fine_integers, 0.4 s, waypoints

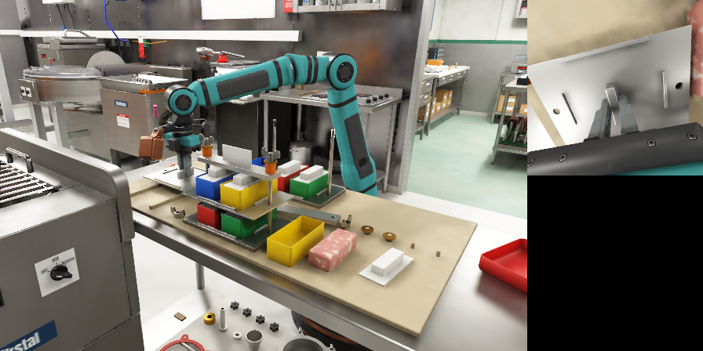R 580 -518 61, 0 0 -100, 30 96 0, 14. Base. Camera 1561 106 465, -88 -32 -34, -35 94 1
57991,-51800,6087,-4704,-31007,-53,1370,0,0,0

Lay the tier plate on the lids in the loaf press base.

56664,-47673,16285,-4709,-31033,-26,13,2,-1,0
